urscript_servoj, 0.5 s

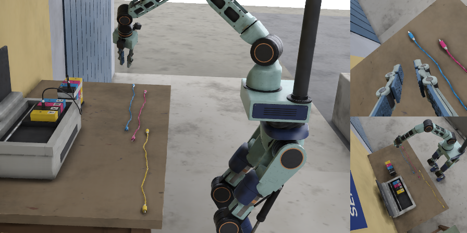R joints 22 46 2 76 -40 51 -65, 602 -355 164, 5 -52 -85, -93 30 -23, 24. Torso joints 356. Base. Camera 370 1741 737, 0 -93 -37, -100 -1 4
servoj([0.3844, 0.7973, 0.0433, 1.3295, -0.7029, 0.8856, -1.1355])
rq_move(211)
set_torso([0.356])
set_base([0.000, 0.000, 0.0000])

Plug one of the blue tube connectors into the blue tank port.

servoj([0.3678, 0.9273, -0.0930, 1.3394, -0.9400, 0.7586, -1.2086])
set_base([0.000, 0.000, -0.0003])
